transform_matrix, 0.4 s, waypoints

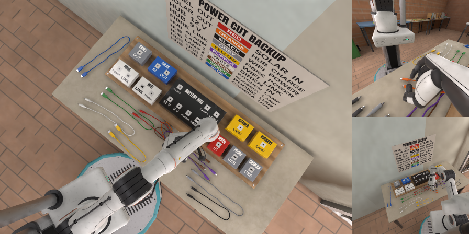R 498 26 41, -32 -42 -85, -80 60 0, 9, tips 25 45 154, 25 89 156, 9 62 106, -15 57 94, -30 56 85. Base. Camera 529 49 1277, 7 13 -99, 86 -51 0
matrix: -0.515 -0.797 -0.316 0.498 -0.678 0.604 -0.418 0.026 0.524 -0.001 -0.852 0.041; gripper: 0.009; thumb: 0.025 0.045 0.154; index: 0.025 0.089 0.156; middle: 0.009 0.062 0.106; ring: -0.015 0.057 0.094; little: -0.030 0.056 0.085
base: 0.000 0.000 0.000

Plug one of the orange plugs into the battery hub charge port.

matrix: -0.473 -0.852 -0.224 0.493 -0.772 0.524 -0.359 0.019 0.423 0.003 -0.906 0.005
